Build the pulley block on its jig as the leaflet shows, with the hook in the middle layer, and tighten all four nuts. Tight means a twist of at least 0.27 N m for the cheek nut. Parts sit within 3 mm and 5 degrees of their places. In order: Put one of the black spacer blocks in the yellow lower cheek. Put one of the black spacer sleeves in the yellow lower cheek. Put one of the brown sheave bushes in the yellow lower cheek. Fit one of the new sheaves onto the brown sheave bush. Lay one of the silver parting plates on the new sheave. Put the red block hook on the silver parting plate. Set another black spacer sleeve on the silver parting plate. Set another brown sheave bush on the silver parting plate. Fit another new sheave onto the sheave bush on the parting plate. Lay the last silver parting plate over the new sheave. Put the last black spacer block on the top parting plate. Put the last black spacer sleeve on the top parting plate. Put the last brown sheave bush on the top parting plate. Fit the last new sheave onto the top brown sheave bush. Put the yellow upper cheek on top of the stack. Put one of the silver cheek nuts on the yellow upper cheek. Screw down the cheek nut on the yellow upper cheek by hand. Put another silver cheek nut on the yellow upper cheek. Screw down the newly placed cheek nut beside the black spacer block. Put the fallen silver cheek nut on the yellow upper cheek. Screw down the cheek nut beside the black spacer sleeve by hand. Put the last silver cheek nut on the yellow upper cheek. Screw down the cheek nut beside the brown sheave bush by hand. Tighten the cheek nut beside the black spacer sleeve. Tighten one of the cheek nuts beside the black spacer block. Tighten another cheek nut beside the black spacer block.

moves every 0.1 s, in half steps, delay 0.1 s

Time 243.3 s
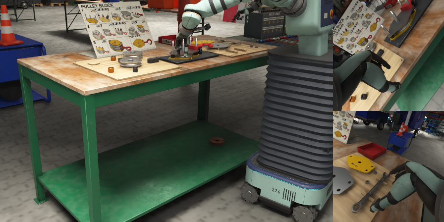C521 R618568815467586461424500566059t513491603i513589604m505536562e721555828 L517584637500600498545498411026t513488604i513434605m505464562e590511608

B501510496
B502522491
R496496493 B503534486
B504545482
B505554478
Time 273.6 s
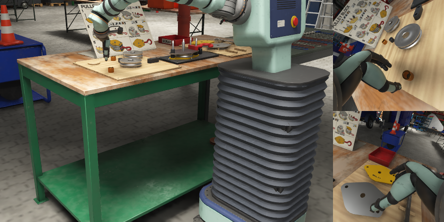C521 R593568785460586467437500577059t513491603i513589604m505536562e675549731 L435585626500600498510498401044t513489605i518433606m504432605e483508560

hold
Le497518495
Le498524491
hold
Le499518494
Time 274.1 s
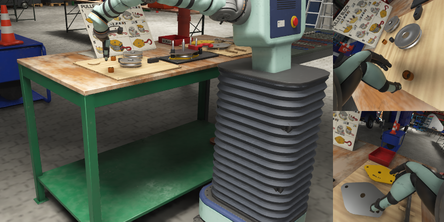C521 R593568785460586467437500577059t513491603i513589604m505536562e675549731 L435585626500600498510498401044t513489605i518433606m504432605e483512557

Le500526490
hold
L500496500502500500500e499518496
L502496500
hold
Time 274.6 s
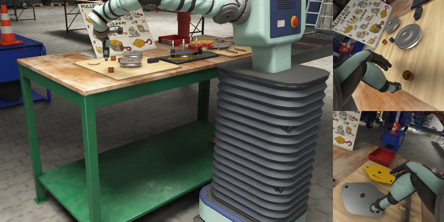C521 R593568785460586467437500577059t513491603i513589604m505536562e675549731 L435585626500600498510498401044t513489605i518433606m504432605e483517555

hold
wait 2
L510508500
L520522501
L524538502
L520544501
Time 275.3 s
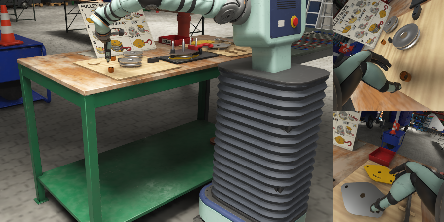C521 R593568785460586467437500577059t513491603i513589604m505536562e675549731 L437589626500600498510498401044t513489605i518433606m504432605e483518554

L513540499
L507528497
L505514497
L502502499
hold
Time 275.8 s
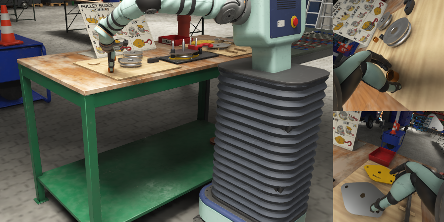C521 R593568785461586467437500577059t513491603i513589604m505536562e675549731 L440598626500600498510498401044t513489605i518433606m504432605e483521555

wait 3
Lt500498500i500502500m500501500
Lt500493500i500508500m500507500
Lt500488500i500512500m500512500
Lt500488500i500512500m500512500
Lt500490500i500506500m500505500
Lt500496500i500504500m500505500
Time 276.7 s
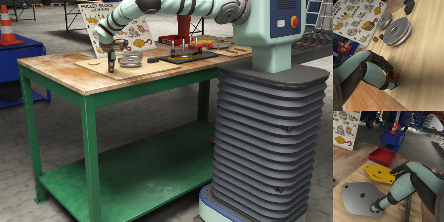C521 R593568785460586467437500577059t513491603i513589604m505536562e675549731 L440598626500600498510498401024t513480605i518443606m504442605e483521555

Lt500497499i500503499m500501500
Lt500492497i500507498m500503499
Lt501487496i499509497m500504498
L500496498t501487496
L500494498t501486496i499509497m500506498
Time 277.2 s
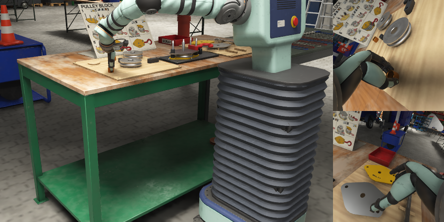C521 R593568785461586467437500577059t513491603i513589604m505536562e675549731 L440598626500600498510498401019t513477604i518446605m504444605e483521555

L500492498
L502490499
L502478499
L500460498
L505436503
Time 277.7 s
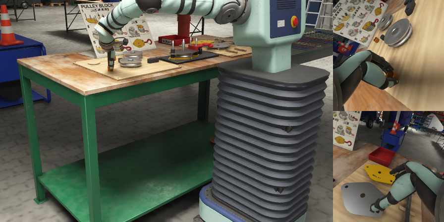C521 R593568785461586467437500577059t513491603i513589604m505536562e675549731 L439596626500600498510498401019t513477604i517447605m503445605e483520554

L512414511
L526410522
L543418537
L556436550
L564454562
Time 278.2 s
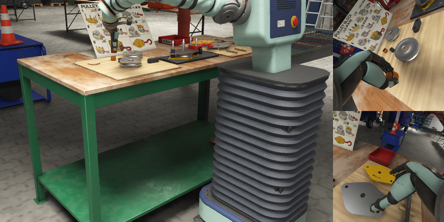C521 R593568785460586467437500577059t513491603i513589604m505536562e675549731 L446573633499600498510498401018t513477604i517447605m503445605e486510552

L570472570500502498500
L575484573
L578490570
L579494568
L577496565
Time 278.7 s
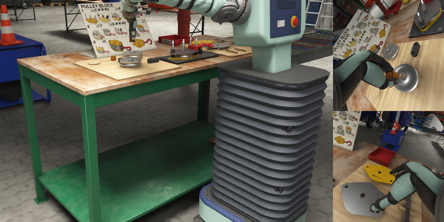C521 R593568785461586467437500577059t513491603i513589604m505536562e675549731 L464568650500600498509498400018t513477604i517447605m503445605e483513558

L577496565e475520554
L579498568
L578498570
L579498568
L579498568t500487497
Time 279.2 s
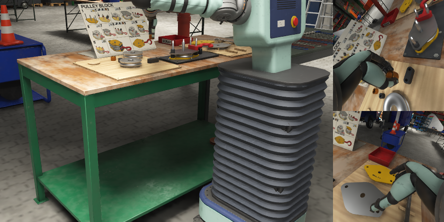C521 R593568785461586467437500577059t513491603i513589604m505536562e675549731 L488568671500600498509498400018t513477604i517447605m503445605e475521579

L579496568
L577496565
L576496563
L571496564
L569500563
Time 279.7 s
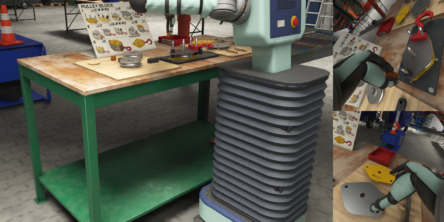C521 R593568785461586467437500577059t513491603i513589604m505536562e675549731 L507568688500600498509498400018t513477605i517447605m503444605e474525600

L566502561
L551510545
L532518528
L516514512
hold
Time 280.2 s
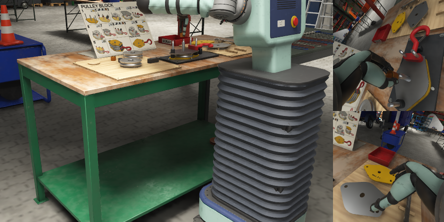C521 R593568785460586467437500577059t513491603i513589604m505536562e675549731 L523571703500600498509498400018t513477605i517447605m503444605e479528620

L499498498
hold
hold
hold
hold
L499496494
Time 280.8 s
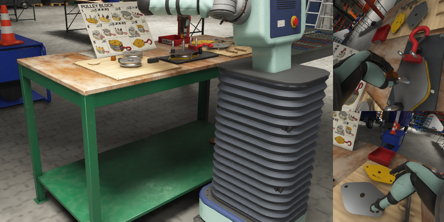C521 R593568785460586467437500577059t513491603i513589604m505536562e675549731 L523572704500600498509498400018t513477605i517447605m503444605e480529621

hold
L499496496
hold
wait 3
L500498498
L504500501501500502500
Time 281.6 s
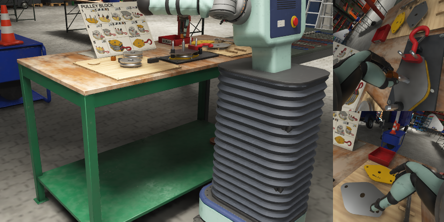C521 R593568785460586467437500577059t513491603i513589604m505536562e675549731 L523572704500600498509498400018t513477605i517447605m503444605e479529621

L505502503503500505500
L505504503
L504506499
L501508496t500487496i500507498m500506497
L499508496
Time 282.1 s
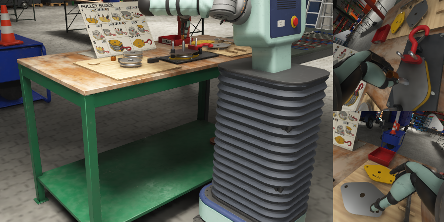C521 R593568785460586467437500577059t513491603i513589604m505536562e675549731 L524574705498600499509500400018t513477605i517447605m503445605e480530622

L499506498
L500506498
L500506498
L501506496
L501508496
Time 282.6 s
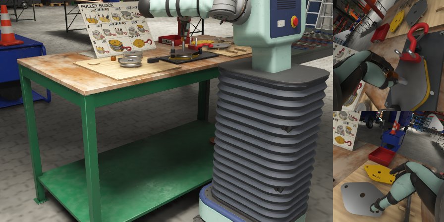C521 R593568785460586467437500577059t513491603i513589604m505536562e675549731 L524577705498600499509500400018t512477604i518447605m503444605e480532622

L500508498
L500504498
hold
hold
hold
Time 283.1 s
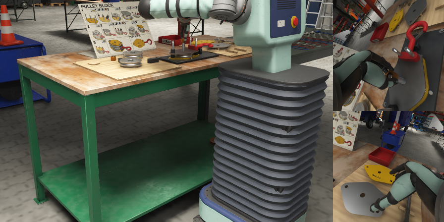C521 R593568785460586467437500577059t513491603i513589604m505536562e675549731 L524579705498600499509500400018t512477604i518448605m503445604e480533622

hold
hold
L500512498
L500526498
L500534498
L500536498
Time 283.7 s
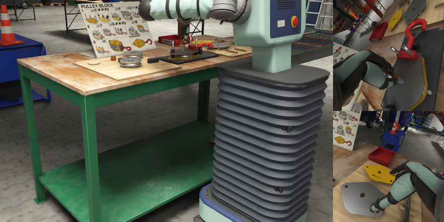C521 R593568785460586467437500577059t513491603i513589604m505536562e675549731 L524583705498600499509500400018t512477604i518448605m503445604e481537622

L500532498t502486496
L500524498
L500512498
hold
hold
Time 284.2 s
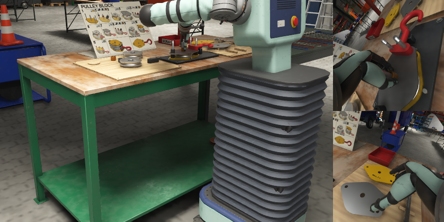C521 R593568785460586467437500577059t513491603i513589604m505536562e675549731 L524590705498600499509500400018t512477604i518448605m503445604e481541622

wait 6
L500496498t502489497i500504499m501505499
L500492498t501496499i500502500m500502500
L500488498t500501500i500499500m500499500
L500482498i500499500
L500464498t500501500i500498500m500498500
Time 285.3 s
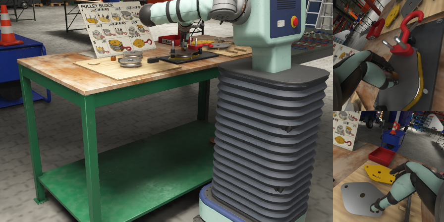C521 R593568785460586467437500577059t513491603i513589604m505536562e675549731 L524589705498600499509500400020t513478605i518447605m503444605e481540622

L497444497t500502500i500497500m500497500
L486426489t500505500i500493500m500495500
L471422477t500510500i500488500m500489500
L448444461t500514500i500483500m500485500
L426470446t500517500i500481500m500482500
